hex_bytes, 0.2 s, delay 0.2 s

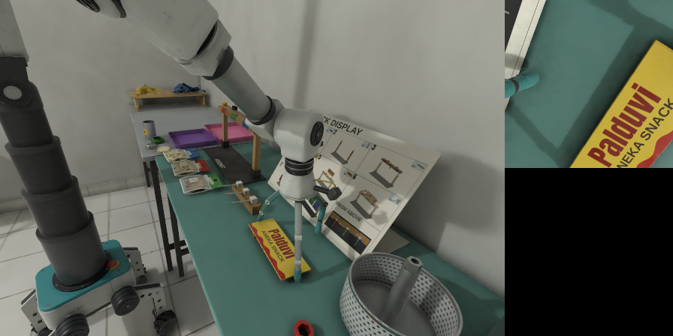R 128 425 455, 10 99 4, -92 10 -38, 175, tips 0 -67 200, 99 57 192, -98 56 193. Base. Camera 441, 2 45 89, 100 -4 0

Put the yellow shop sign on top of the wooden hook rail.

8007FC7EC800800800092800800800800800800800800800800800800
